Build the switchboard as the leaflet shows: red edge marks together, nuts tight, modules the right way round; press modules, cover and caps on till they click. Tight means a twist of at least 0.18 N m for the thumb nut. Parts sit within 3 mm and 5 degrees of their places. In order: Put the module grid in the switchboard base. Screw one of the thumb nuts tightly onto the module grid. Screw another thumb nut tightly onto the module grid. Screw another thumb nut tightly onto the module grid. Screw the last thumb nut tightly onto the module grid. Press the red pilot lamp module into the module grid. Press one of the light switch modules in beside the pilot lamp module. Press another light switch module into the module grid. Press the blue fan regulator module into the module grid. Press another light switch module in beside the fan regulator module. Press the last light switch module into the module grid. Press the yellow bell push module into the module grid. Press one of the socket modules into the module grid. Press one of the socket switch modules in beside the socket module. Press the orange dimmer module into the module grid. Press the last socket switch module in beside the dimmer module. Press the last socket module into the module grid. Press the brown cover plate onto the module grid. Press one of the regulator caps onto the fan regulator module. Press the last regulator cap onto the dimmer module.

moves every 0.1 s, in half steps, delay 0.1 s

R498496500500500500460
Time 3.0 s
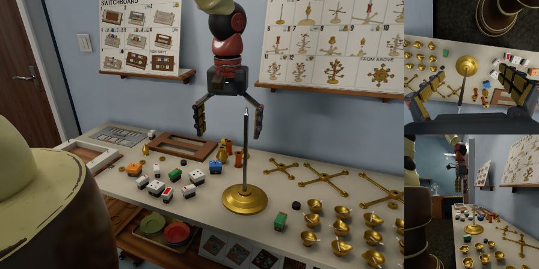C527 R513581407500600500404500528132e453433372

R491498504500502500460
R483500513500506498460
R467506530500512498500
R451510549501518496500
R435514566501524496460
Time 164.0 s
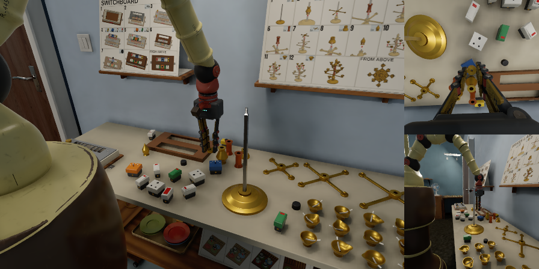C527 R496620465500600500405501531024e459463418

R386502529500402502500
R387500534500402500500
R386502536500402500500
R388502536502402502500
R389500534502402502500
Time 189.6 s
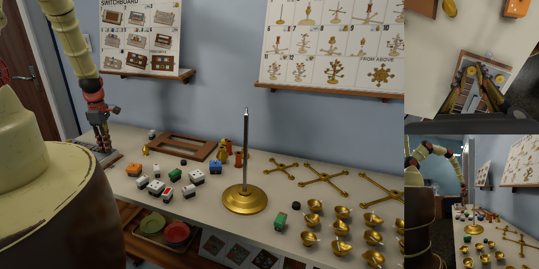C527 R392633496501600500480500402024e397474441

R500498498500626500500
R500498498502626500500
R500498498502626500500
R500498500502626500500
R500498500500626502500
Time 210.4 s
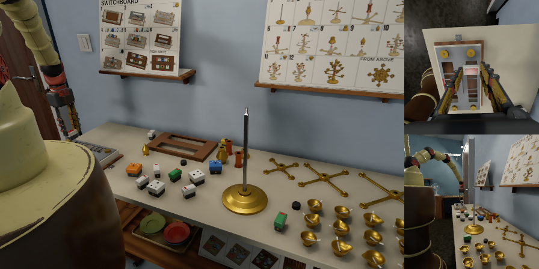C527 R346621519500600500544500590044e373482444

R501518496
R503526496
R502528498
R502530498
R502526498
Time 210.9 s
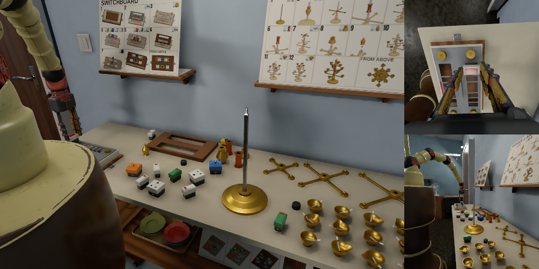C527 R346628519500600500544500590044e372486446

R503524496
R500518498
R500512498
R502512498
hold
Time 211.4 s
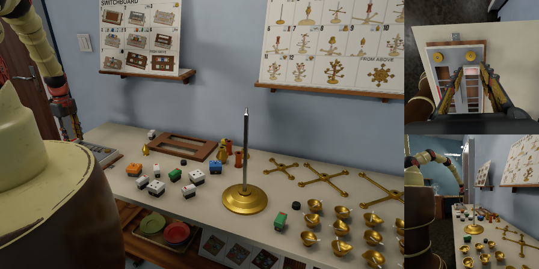C527 R346633519499600500544500590044e372491447

hold
R502508498
R502502498500500498515
R502502498500500498507
hold
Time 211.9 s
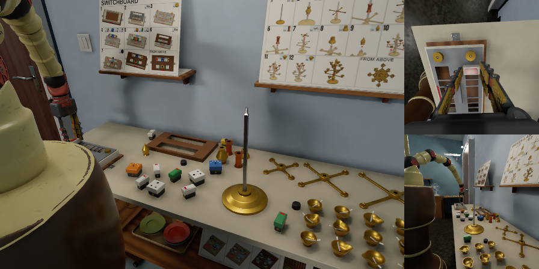C527 R346633519500600499544501590044e371491447

hold
hold
hold
R501490494
R501486494
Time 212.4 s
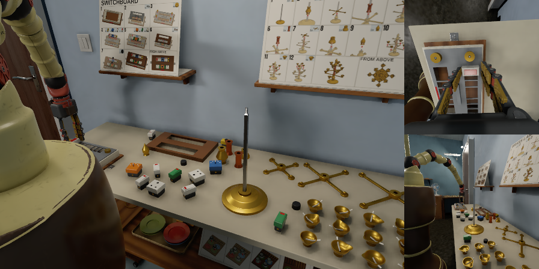C527 R346633520500600500544500590051e372491447

R501482496
R500472498
R503460496
R515454489
R530456476500502500506
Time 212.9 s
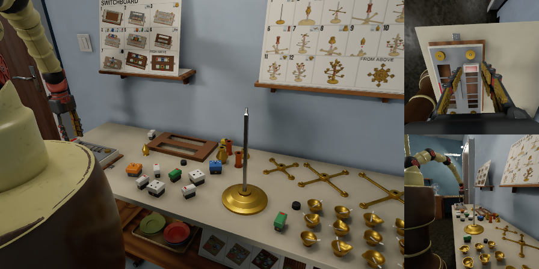C527 R346627519500600500544500590051e372487446

R552468458500504502500
R569480443500506502500
R586492428498506500500
R594496423498506498500
R596500420500506500500
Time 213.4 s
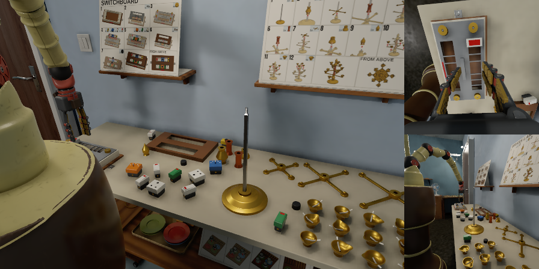C527 R365622505500600500548500588057e382471439

R594500419500506500500
R594500419498506500500
R592500421498506498500
R592500423498506498500
R594496423498506498500
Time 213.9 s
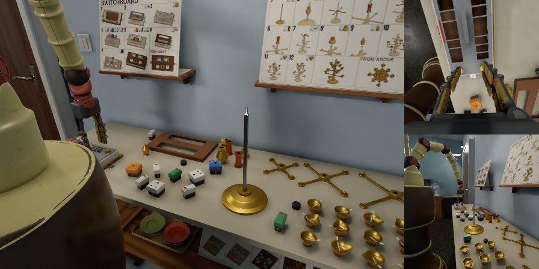C527 R389623485500600500553500585057e396462433

R596496422498506500500
R596496422500506500500
R596496422500506500500
R596492422498508498500
R594494419498508498500
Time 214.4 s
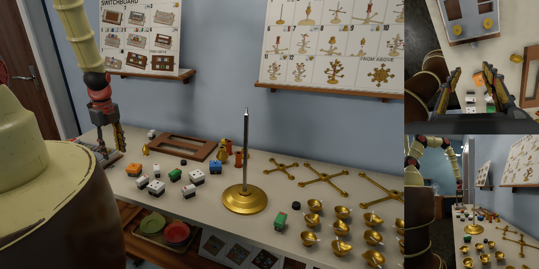C527 R411623468499600501557500582057e408457427

R592498421498506498500
R587502424498506500500
R583504434
R567510444498504498500
R549514459500504498500
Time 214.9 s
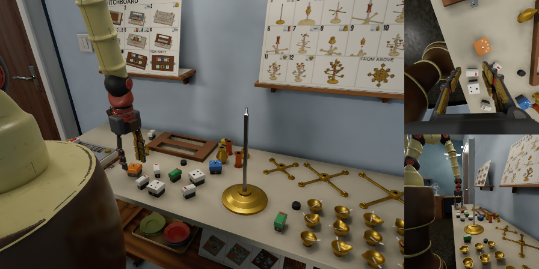C527 R435624448499600500562501579057e427454419

R527514479
R514512493
R502506498498500498500
R500500498
hold
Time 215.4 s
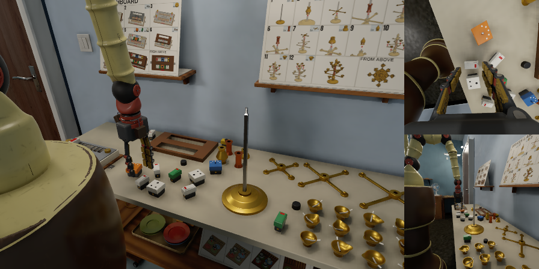C527 R439627446500600500562500578057e430456420

hold
R500504498
R500512498
R500524498
R500532498
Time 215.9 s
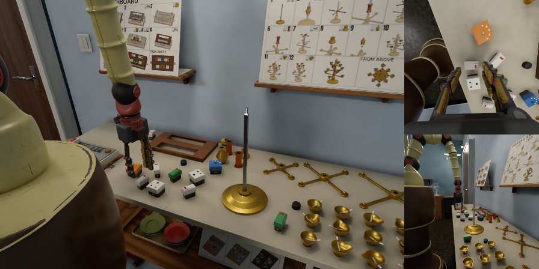C527 R439629446500600500563500578057e431458421

R501534496
R501530496
R500518498
R500508498
hold
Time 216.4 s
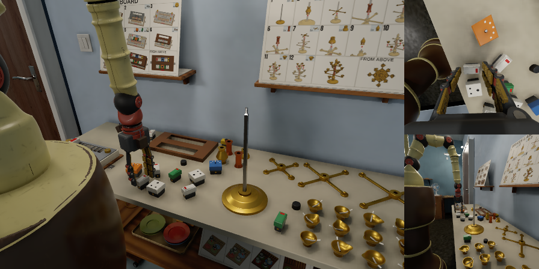C527 R439636446500600500563500578057e432465425

hold
hold
R500496498500500500478
hold
hold
R500498498
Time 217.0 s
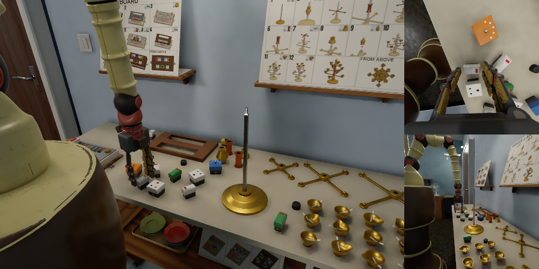C527 R439637445500600500562500578057e432465425

hold
hold
hold
hold
hold
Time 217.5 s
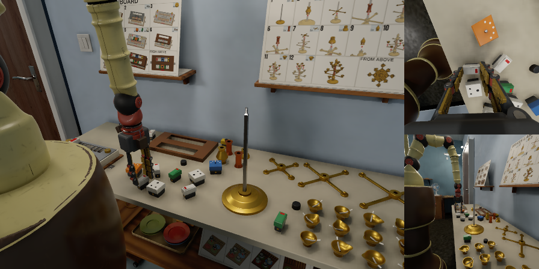C527 R439637446500600500563500578044e432465425

hold
R500492498
R500484498
R500470498
R500458498
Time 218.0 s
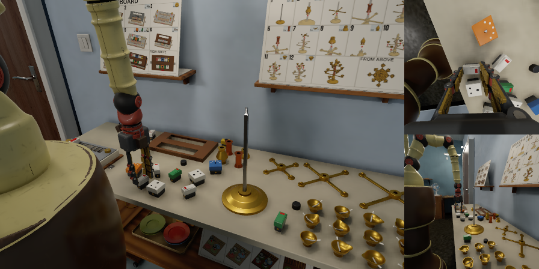C527 R439636445500600500563500578044e432464424

R500456498
R500464498
R502476500
hold
hold
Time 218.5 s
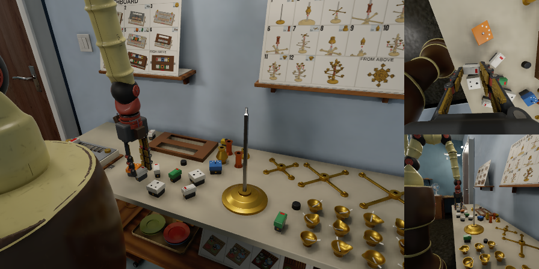C527 R439627446500600500563500578044e430457420

hold
hold
hold
R499498496
hold
hold
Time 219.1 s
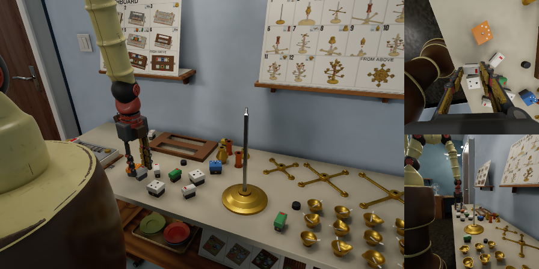C527 R439627446500600500563500578044e430456420

hold
R500488498
R500476498
R496462501
R486452507
R466454524500498500500
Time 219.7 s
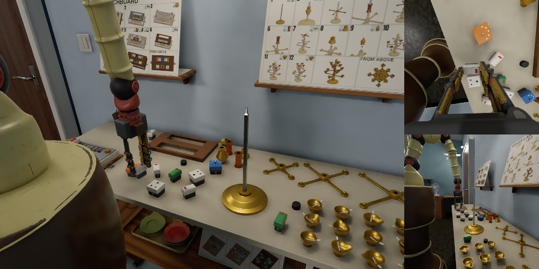C527 R438622446500600500563500578044e428451416

R447464540500496500500
R428482561500494502500
R415492574500494502500
R408498577500494502500
R407498575502494502500
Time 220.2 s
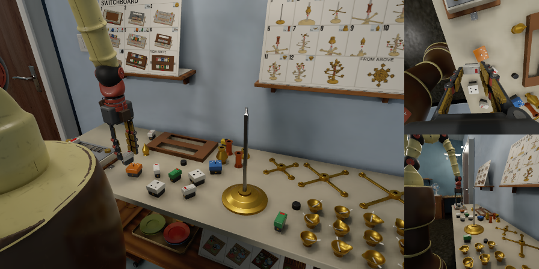C527 R424616457501600499560500580044e417450419

R405498574504494503500
R405496576502494502500
R406496577502492502500
R408496579502492502500
R408496577502494502500
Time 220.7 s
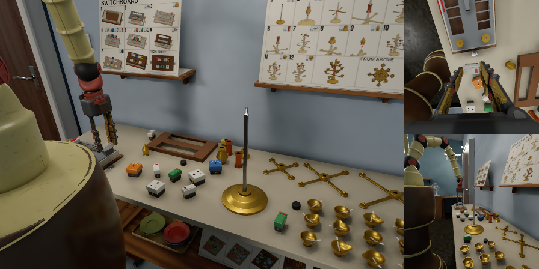C527 R397616479501600499554500584044e399456429

R408494577502494502500
R408496577502494502500
R408500577502492502500
R408500577502492502500
R409498573502494502500
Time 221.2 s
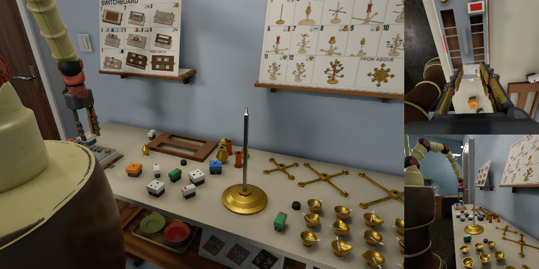C527 R372617499500600499549501587044e385466436

R412498570502494502500
R422500561502494500500
R441508547
R461514531504498503500
R481516512
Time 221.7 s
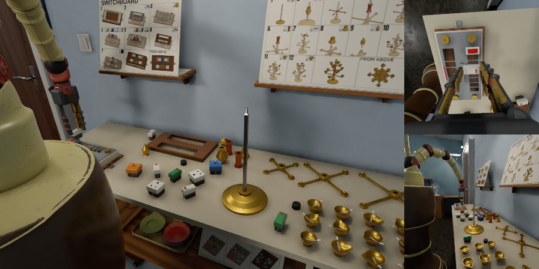C527 R353618514501600499545501589044e377475442

R495510503
R500504498
R502498498500500500500
R500496498
hold
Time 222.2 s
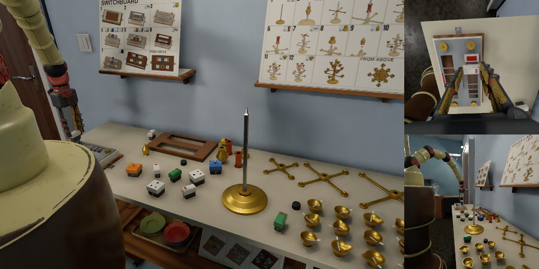C527 R351621516499600500545500589044e375479443

R501498496
R503500496
R503506496
R502514498
R502520498
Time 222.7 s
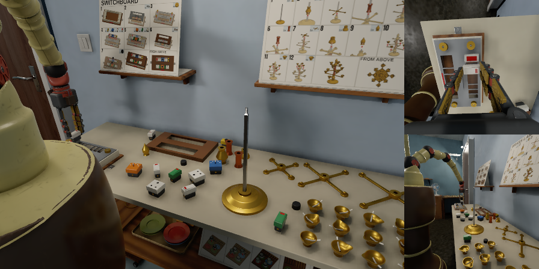C527 R351622516500600500545501590044e375479443

R504524501
R504526501502498500500
R504528499
R503528496
R500524498
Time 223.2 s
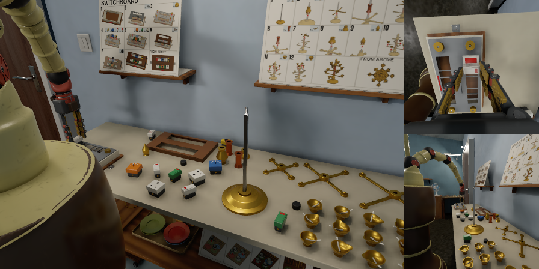C527 R351630517500600500544501590044e375486446

R500522498
R500514498
R500516498
hold
hold
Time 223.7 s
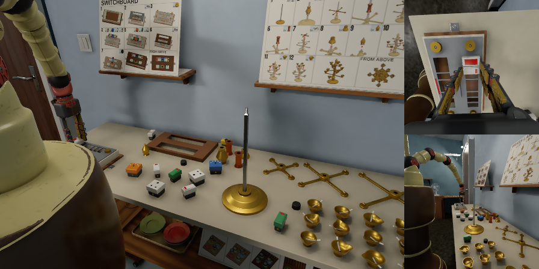C527 R351632516500600500544500590044e374488447

R502512498
R502508498500500500515
R502506498502500498507
hold
R502506498502500500500
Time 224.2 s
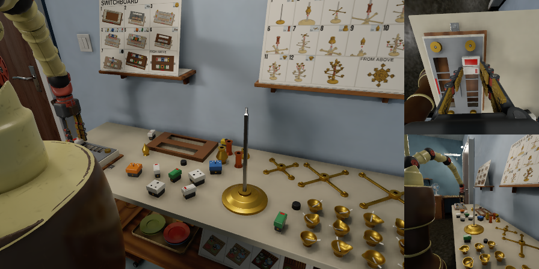C527 R351632516500600500544500590044e374488446

hold
hold
R501490494
R501484494
R501480496
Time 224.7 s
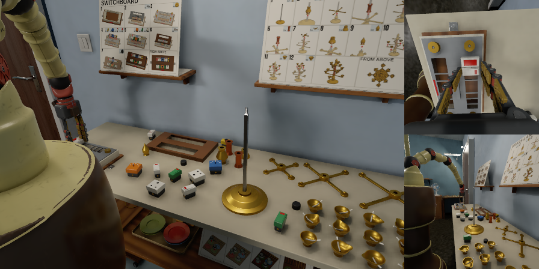C527 R351633517500600500544500590051e375488446

R500472498
R502464498
R511458494500498500500
R526458485500496500506
R549466469500492500500
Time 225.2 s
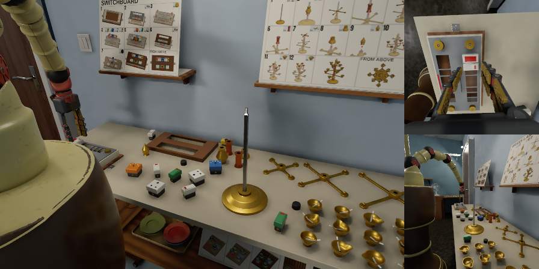C527 R353626516500600500543500590051e375483445

R568478457500488500500
R589490447498484500500
R597496447498482500500
R602498443498480500500
R602498442500480500500
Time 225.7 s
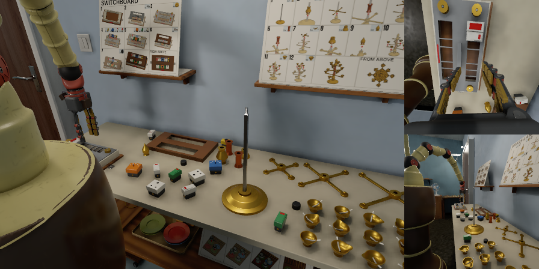C527 R373623505500600500531500595057e386472440

R602498442500480498500
R602498440498480498500
R602498440498480498500
R604496440500482500500
R602496440500482500500
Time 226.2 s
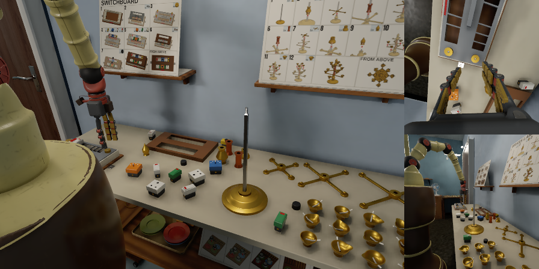C527 R399623491500600500513500599057e400464436

R602494440498482498500
R600494439498480498500
R600494443498480498500
R600498443498480500500
R598502443498482500500
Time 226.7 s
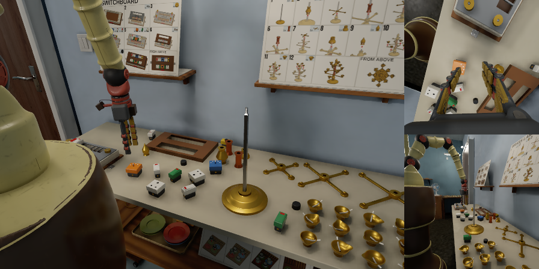C527 R428622475499600500494500600057e420459429

R595502446500482498500
R586504450500484498500
R567508461500486498500
R549514471498490498500
R526514483
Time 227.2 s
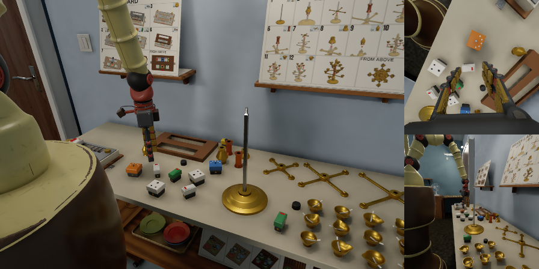C527 R447624465499600500482499598057e432459424

R510512492
R502504498
hold
hold
hold
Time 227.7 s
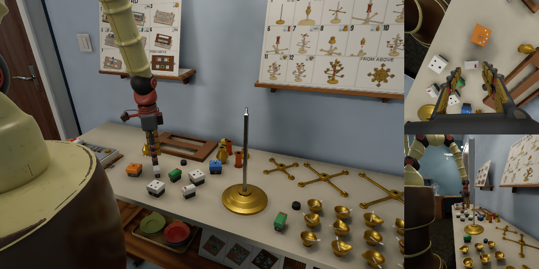C527 R449627463500600500481500598057e435461425

hold
hold
hold
R500498500
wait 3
R501502496
R501510496
R501524496
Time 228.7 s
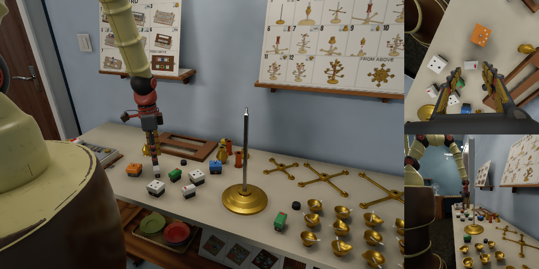C527 R449628464500600500481500598057e434461425

R501534496
R499536494
R501530496502498500500
R501520496
R501510496
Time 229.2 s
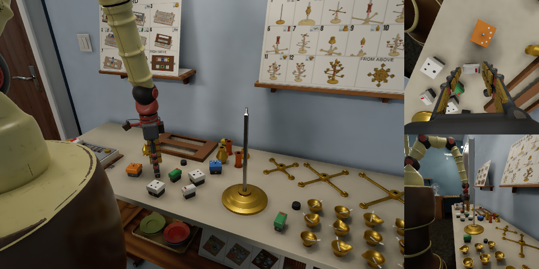C527 R449636463500600500480500598057e436468429

hold
hold
R500496498500500500478
hold
hold
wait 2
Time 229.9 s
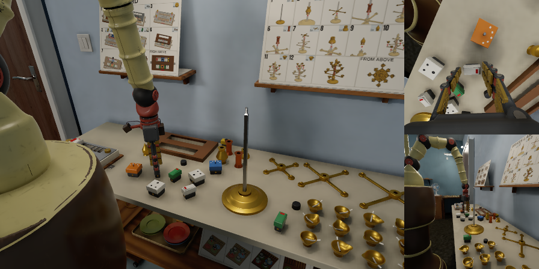C527 R449637463500600500480500598056e436469429

hold
hold
hold
R500496498
R500488500
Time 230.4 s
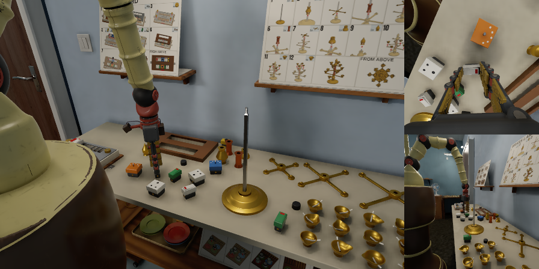C527 R449637463500600500480500598044e436469429

R502476500
R502462498
R501454496
R498456498
R498468498
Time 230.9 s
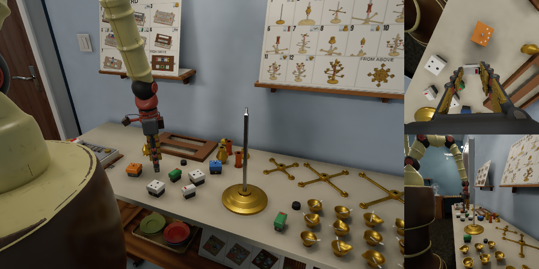C527 R449629463500600500480500598044e435462425

R498484500
hold
hold
hold
R503488496
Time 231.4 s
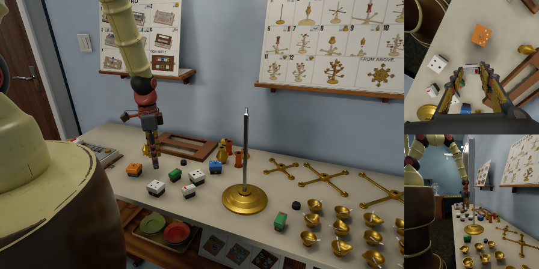C527 R449627463500600500480500598044e435461425

R501478496
R498464502500502500500
R487456505
R468454518500506500500
R447460528500512500500
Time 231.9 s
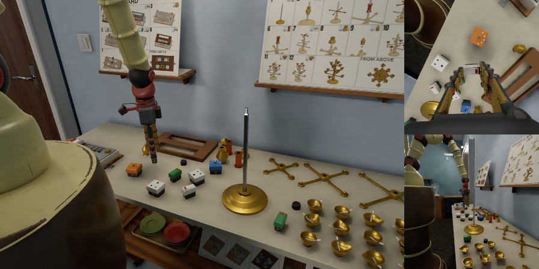C527 R446619465500600500482500598044e431455422

R424474539500516500500
R409486546500518502500
R402496551500520502500
R399500553500520502500
R397500552502520502500
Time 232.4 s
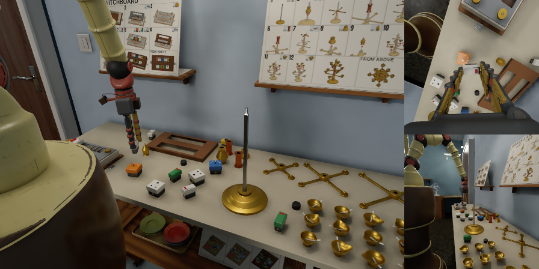C527 R423616477501600499498501600044e416455427

R397498554502520502500
R398496557502522502500
R400498557502522502500
R400498557502520502500
R400496557502520502500
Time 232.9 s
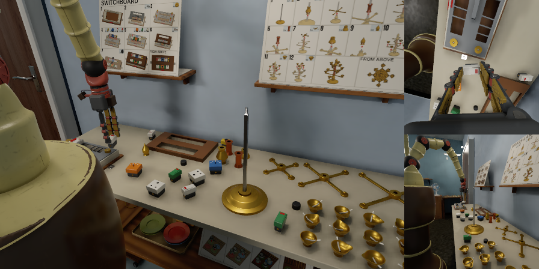C527 R397616492500600499517501599044e400460433

R400496557502520502500
R400496557502522502500
R401498555502522502500
R401500555502520500500
R408502550502518500500
